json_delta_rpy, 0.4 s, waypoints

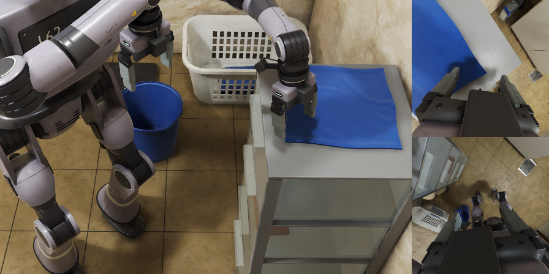R 336 62 440, 0 0 -100, 0 -100 0, 94. L 572 305 279, 23 -1 -97, -8 -100 0, 94. Camera 1005 -475 1258, -43 47 -77, 71 70 3

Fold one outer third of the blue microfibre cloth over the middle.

{"right": {"position": {"x": 0.1, "y": -0.1, "z": 0.0}}, "left": {"position": {"x": 5.6, "y": -5.2, "z": -43.1}, "rotation": {"roll": 0.1, "pitch": -0.2, "yaw": -0.9}, "grip": 0.39}}
